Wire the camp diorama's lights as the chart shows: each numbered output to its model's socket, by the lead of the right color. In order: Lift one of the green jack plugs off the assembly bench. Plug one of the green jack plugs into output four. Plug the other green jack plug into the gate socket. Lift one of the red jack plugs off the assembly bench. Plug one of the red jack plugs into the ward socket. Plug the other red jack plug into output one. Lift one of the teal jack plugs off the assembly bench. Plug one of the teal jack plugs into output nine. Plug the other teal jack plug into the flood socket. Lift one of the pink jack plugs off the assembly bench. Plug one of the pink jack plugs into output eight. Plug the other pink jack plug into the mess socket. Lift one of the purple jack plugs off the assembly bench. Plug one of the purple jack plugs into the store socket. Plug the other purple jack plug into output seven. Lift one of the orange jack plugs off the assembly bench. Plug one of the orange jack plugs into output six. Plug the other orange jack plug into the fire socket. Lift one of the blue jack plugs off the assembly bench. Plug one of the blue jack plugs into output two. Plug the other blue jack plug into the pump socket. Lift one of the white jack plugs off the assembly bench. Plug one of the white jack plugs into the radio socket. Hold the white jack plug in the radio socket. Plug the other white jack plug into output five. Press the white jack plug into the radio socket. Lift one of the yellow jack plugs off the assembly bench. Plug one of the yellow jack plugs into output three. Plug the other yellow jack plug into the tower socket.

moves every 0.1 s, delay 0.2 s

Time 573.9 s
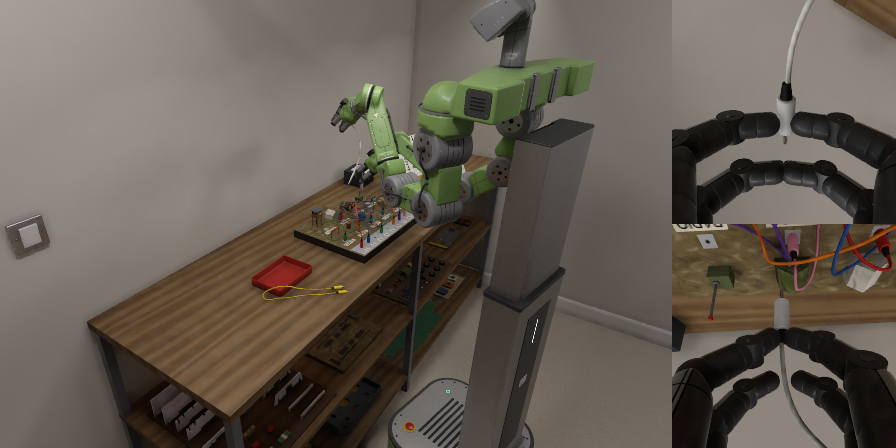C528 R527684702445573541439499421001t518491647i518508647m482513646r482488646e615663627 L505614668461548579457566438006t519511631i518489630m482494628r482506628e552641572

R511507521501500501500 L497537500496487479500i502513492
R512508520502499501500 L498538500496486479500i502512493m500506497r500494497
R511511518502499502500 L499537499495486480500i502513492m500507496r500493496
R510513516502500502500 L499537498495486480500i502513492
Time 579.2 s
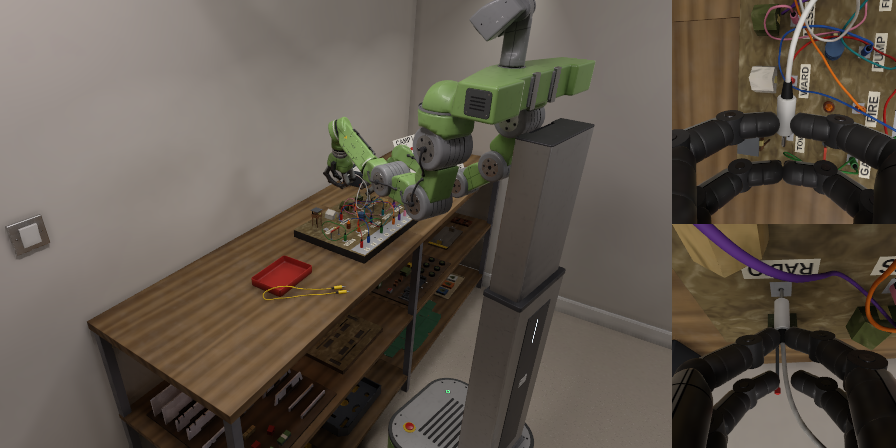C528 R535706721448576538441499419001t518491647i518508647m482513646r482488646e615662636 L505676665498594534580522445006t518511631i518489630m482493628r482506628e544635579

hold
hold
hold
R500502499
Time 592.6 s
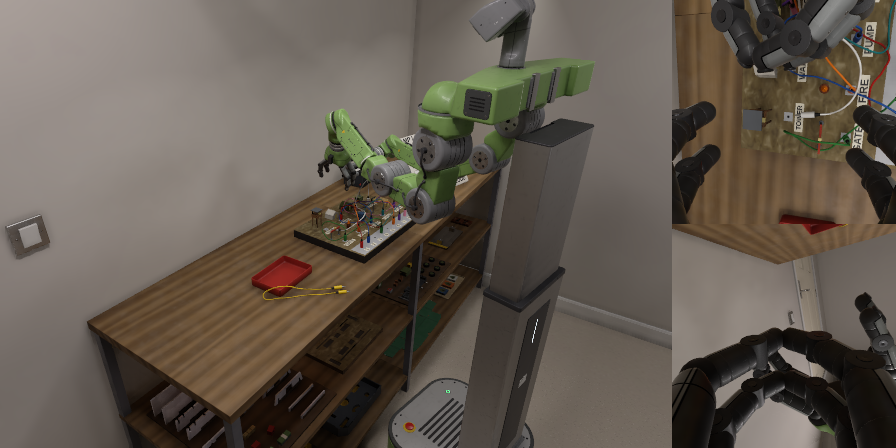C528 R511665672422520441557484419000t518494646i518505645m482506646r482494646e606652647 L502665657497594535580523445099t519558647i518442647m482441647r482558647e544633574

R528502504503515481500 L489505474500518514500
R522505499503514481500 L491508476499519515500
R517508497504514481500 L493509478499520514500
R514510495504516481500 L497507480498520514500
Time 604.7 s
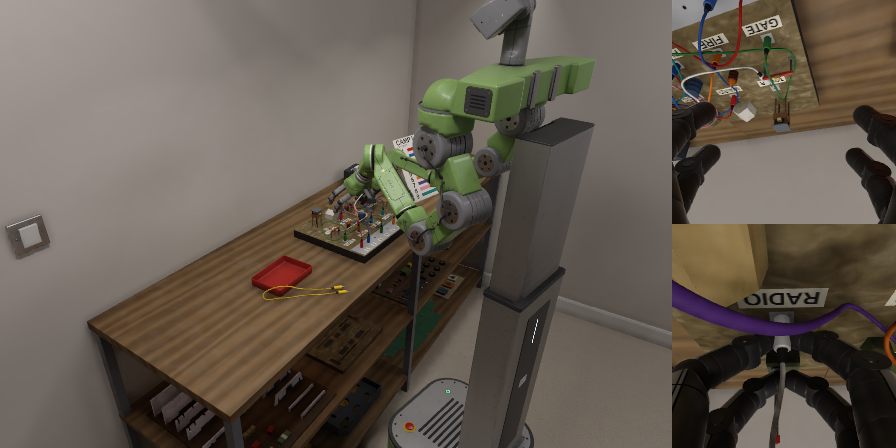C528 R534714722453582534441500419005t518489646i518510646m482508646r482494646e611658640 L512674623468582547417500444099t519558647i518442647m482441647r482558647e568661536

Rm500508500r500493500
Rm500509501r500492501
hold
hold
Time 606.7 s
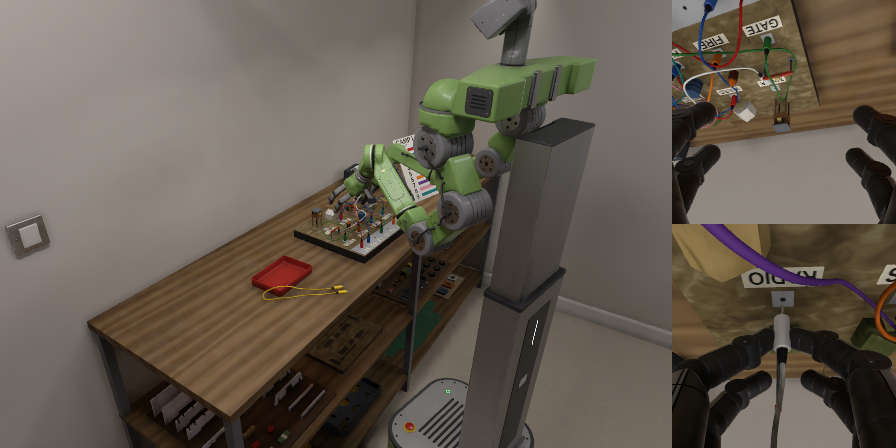C528 R534709722454582534440500420004t518489646i518509646m482521646r482482646e611657640 L512674623468582547417500444099t519558647i518442647m482441647r482558647e568661536

hold
hold
hold
hold
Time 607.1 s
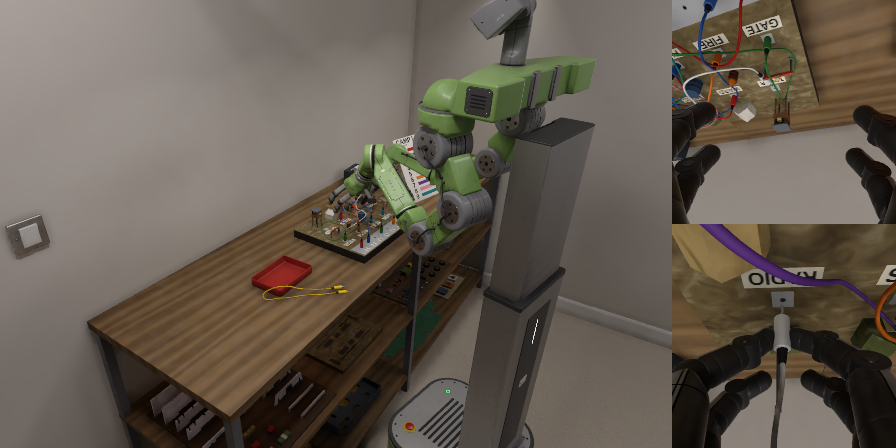C528 R534709722454582534440500420004t518489646i518509646m482521646r482482646e611657640 L512674623468582547417500444099t519558647i518442647m482441647r482558647e568661536

hold
hold
hold
hold
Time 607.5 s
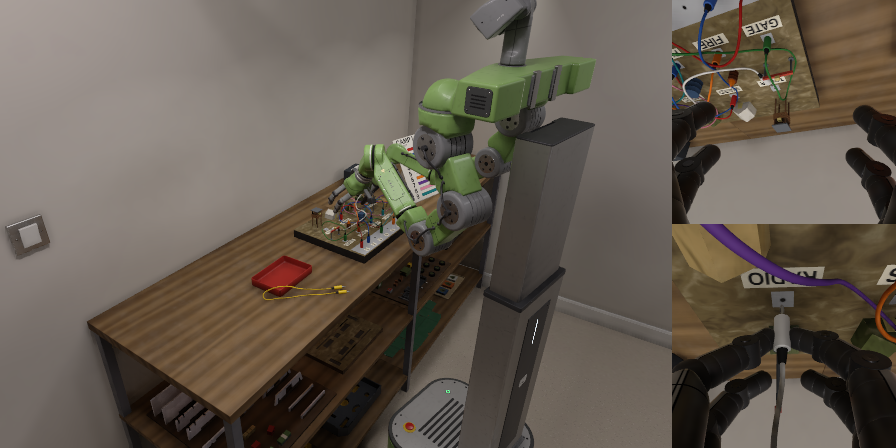C528 R534709722454582534441500420004t518489646i518509646m482521646r482482646e611657640 L512674623468582547417500444099t519558647i518442647m482441647r482558647e568661536

R501489499
R501477499
R501463500
R500452500
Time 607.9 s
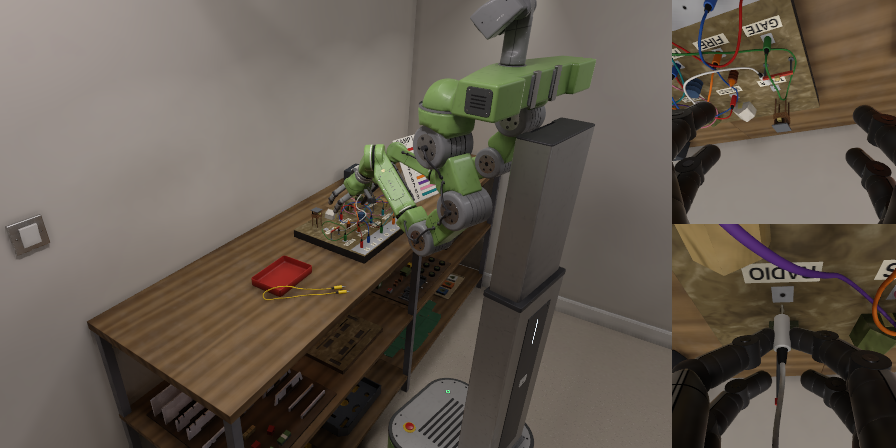C528 R534706722454582534441500420004t518489646i518509646m482521646r482482646e611657640 L512674623468582547417500444099t519558647i518442647m482441647r482558647e568661536

R500446500
R500445499
R500444499
R500444499
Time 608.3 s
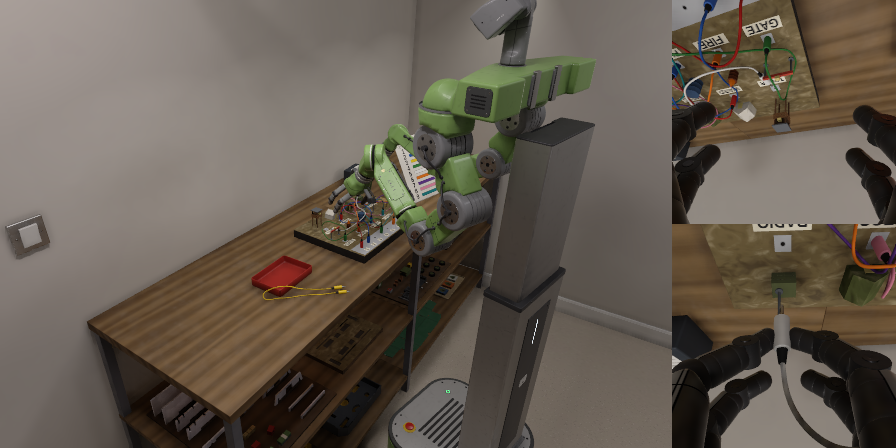C528 R534686722454582535440500420004t518489646i518509646m482521646r482482646e610653641 L512674623468582547417500444099t519558647i518442647m482441647r482558647e568661536

R500444496
R498445491500499500500
R493447483502498501500
R490450476503497502500
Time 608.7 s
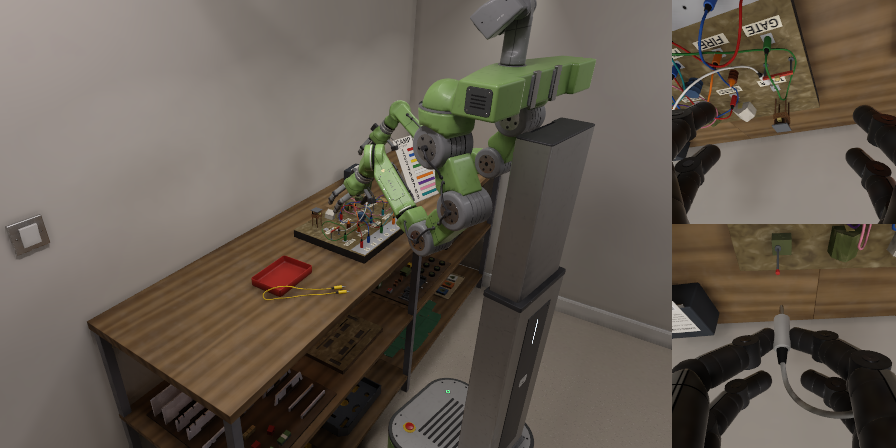C528 R534663721453581535440500420004t518489646i518509646m482521646r482482646e607645645 L512674623468582547417500444099t519558647i518442647m482441647r482558647e568661536

R488453471503497503500e490490494
R488454470503498503500e489490493
R488455469503499503500
R489455468502499504500
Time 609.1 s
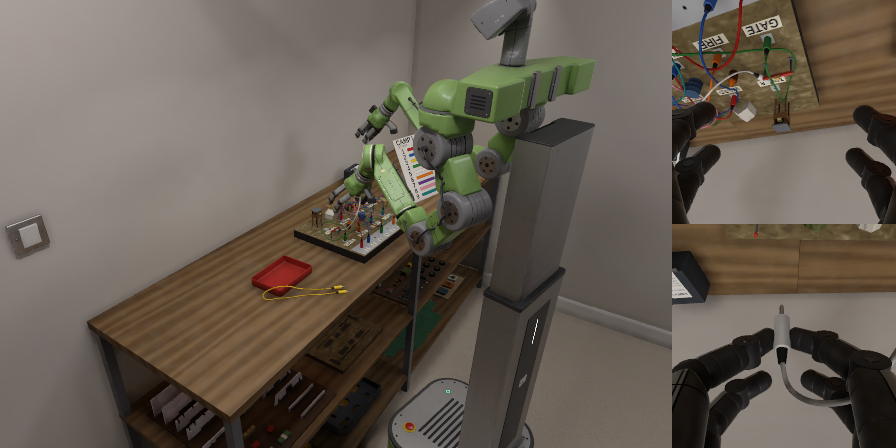C528 R529642711449578537443502418004t518489646i518509646m482521646r482482646e604639643 L512674623468582547417500444099t519558647i518442647m482441647r482558647e568661536

R490456467502499504500
R492456468502500503500
R492456467501500503500
R492456467501500504500
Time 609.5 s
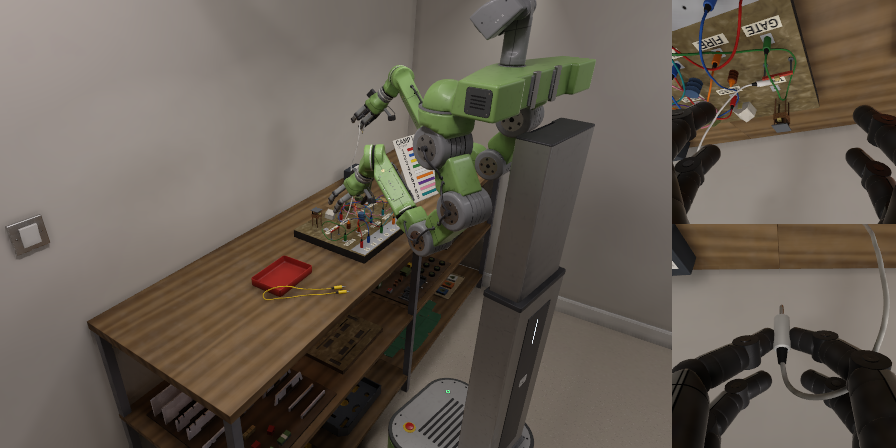C528 R525623698445574539444502417004t518489646i518509646m482521646r482482646e600633639 L512674623468582547417500444099t519558647i518442647m482441647r482558647e568661536

R493457467501500504500
R494457467501500504500
R496457466501499504500
R497457465501499504500
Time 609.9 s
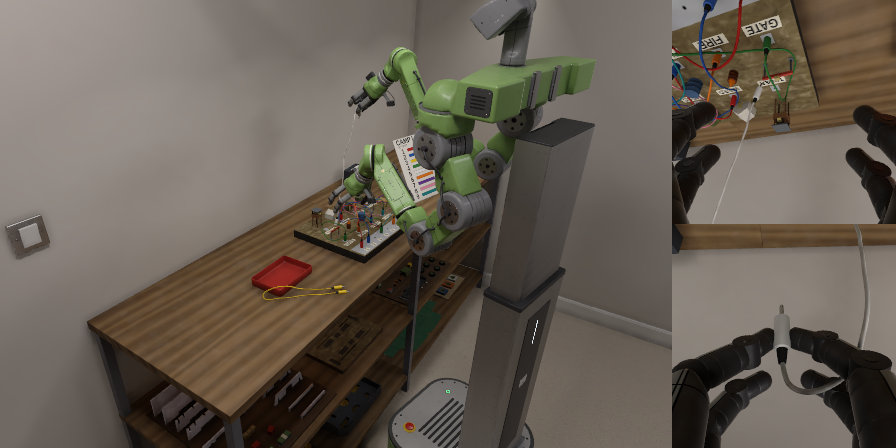C528 R521604684441570541443501418004t518489646i518509646m482521646r482482646e595624634 L512674623468582547417500444099t519558647i518442647m482441647r482558647e568661536

R499457464502499503500
R500456464502498503500e489476486
R500458464502497504500
R501462467503496503500
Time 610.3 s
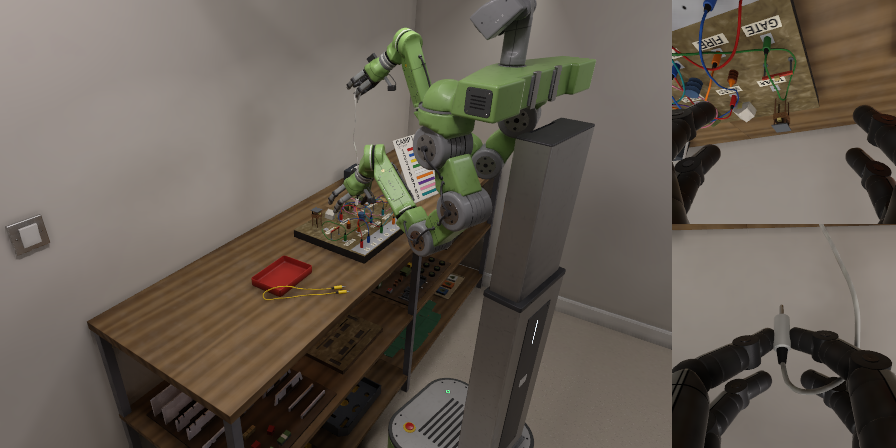C528 R520586669437565542444500417004t518489646i518509646m482521646r482482646e592614628 L512674623468582547417500444099t519558647i518442647m482441647r482558647e568661536

R502476479
R502491492500499501500
hold
hold
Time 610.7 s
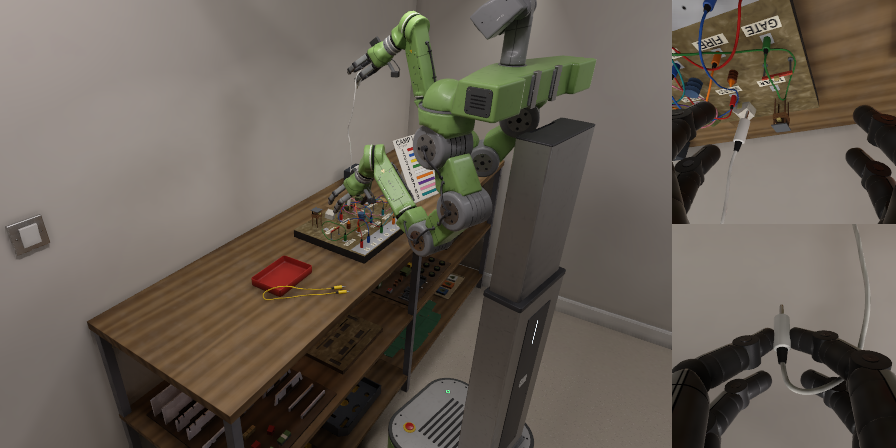C528 R519573658433562541448501415004t518489646i518509646m482521646r482482646e589605622 L512674622468582547417500444099t519558647i518442647m482441647r482558647e568661536

hold
hold
hold
R502499499
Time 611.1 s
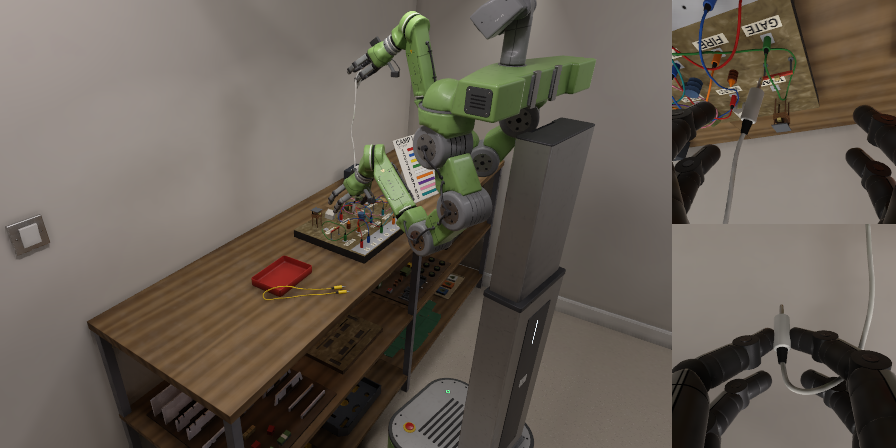C528 R519573658433562541448500415004t518489646i518509646m482521646r482482646e589605622 L512674623468582547417500444099t519558647i518442647m482441647r482558647e568661536

hold
hold
hold
hold
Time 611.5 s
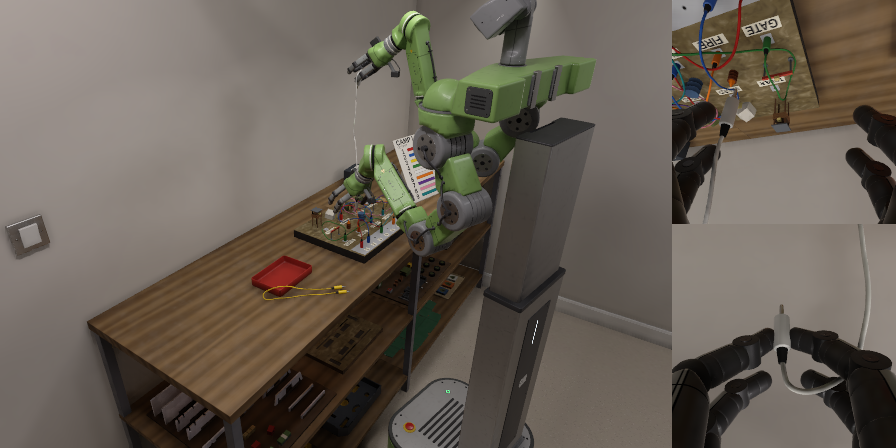C528 R519573658433562541448500415004t518489646i518509646m482521646r482482646e589605622 L512674623468582547417500444099t519558647i518442647m482441647r482558647e568661536

R502499499 Lt500503500i500497500m500498500r500502500
Lt500508501i500492501m500493501r500507501
Lt500510501i500487500m500488500r500512500
Lt500513500i500487500m500487500r500513500
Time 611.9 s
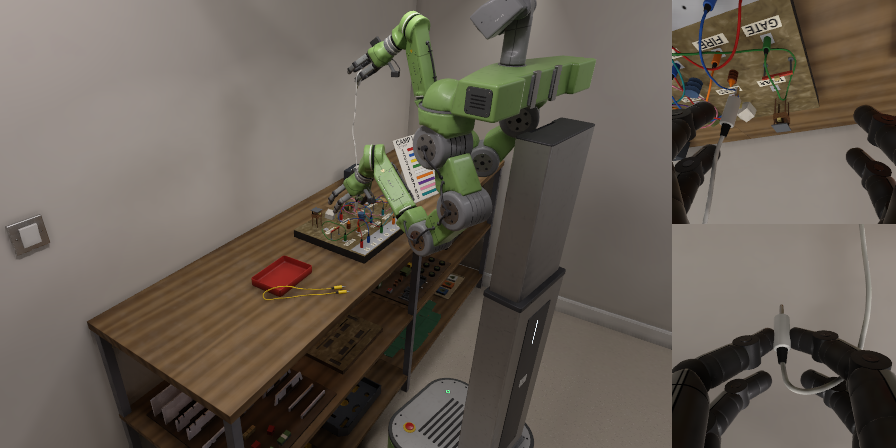C528 R519573658433562541448500415004t518489646i518509646m482521646r482482646e589605622 L512674623468582547417500444100t519558647i518442647m482441647r482559647e568661536

hold
hold
Li500499500r500501500
hold
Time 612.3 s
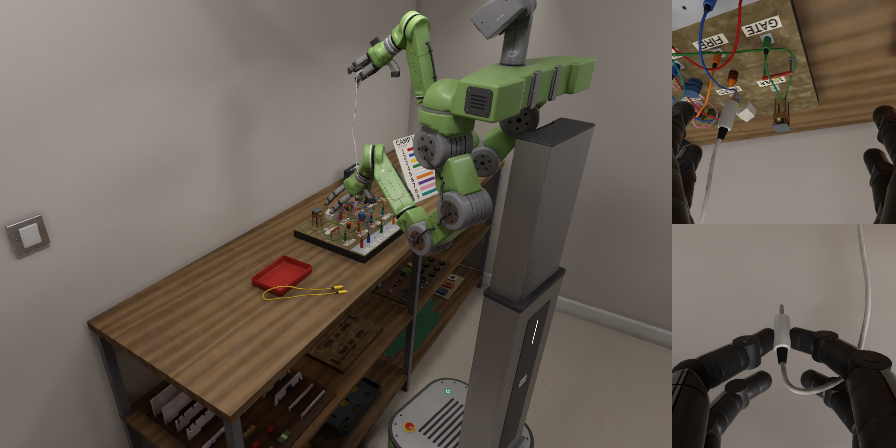C528 R520573658433562541448500415004t518489646i518509646m482521646r482482646e589605622 L512674623468582547417500444126t519574647i518426647m482426647r482574647e568661536

hold
hold
hold
hold
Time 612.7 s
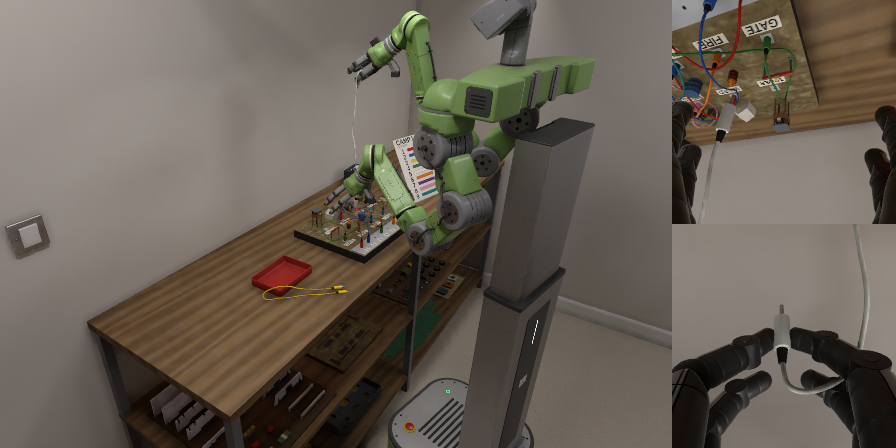C528 R520573658433562541448500415004t518489646i518509646m482521646r482482646e589605622 L512674623468582547417500444126t519574647i518426647m482426647r482574647e568661536

hold
hold
hold
hold
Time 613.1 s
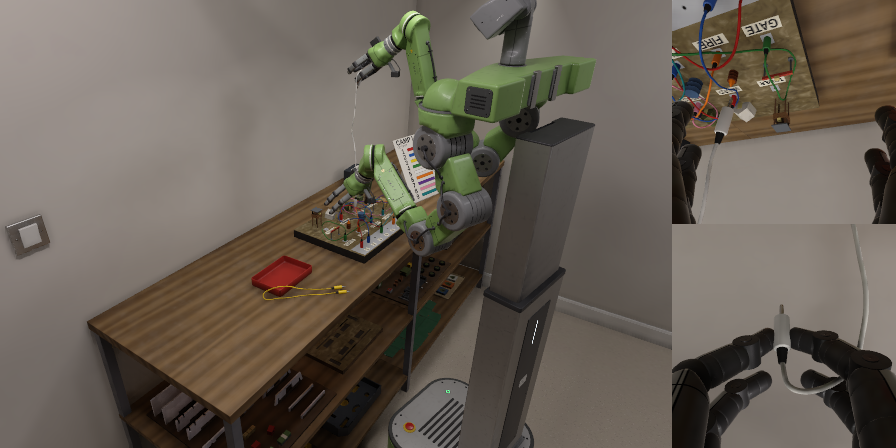C528 R520573658433562541448500415004t518489646i518509646m482521646r482482646e589605622 L512674623468582547417500444126t519574647i518426647m482426647r482574647e568661536

hold
hold
hold
hold
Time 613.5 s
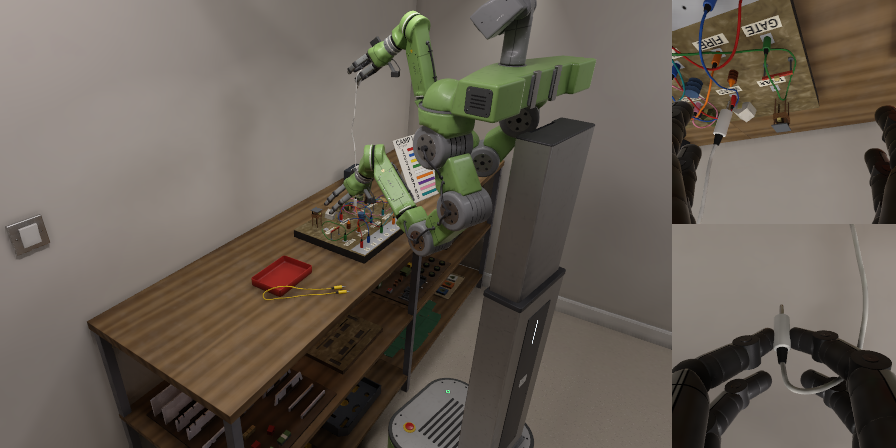C528 R520573658433562541448500415004t518489646i518509646m482521646r482482646e589605622 L512674623468582547417500444126t519574647i518426647m482426647r482574647e568661536

L509496516500501500500t500495500i500505500m500505500r500495500
L517492532500502500500t500489500i500511500m500511500r500489500
L522490539500503500500t500489500i500511500m500511500r500489500
L523489537t500491499i500510499m500509499r500490499
